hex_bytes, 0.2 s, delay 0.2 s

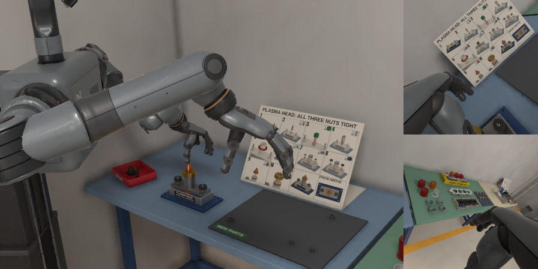R 79 414 895, 0 100 0, 100 0 -10, 96, tips 17 -13 122, 29 106 123, 6 107 125, -18 107 121. L -56 675 1581, 1 100 -1, -74 0 -67, 80, tips 16 1 123, 28 -95 125, 6 -95 124, -13 -41 66. Camera 853, -2 35 93, 100 7 0

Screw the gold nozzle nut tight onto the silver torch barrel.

8038028008008007FF0008008008008008008008008008008008008008EB7F577C8037FF78A2B5800800800800800800800800800800800800
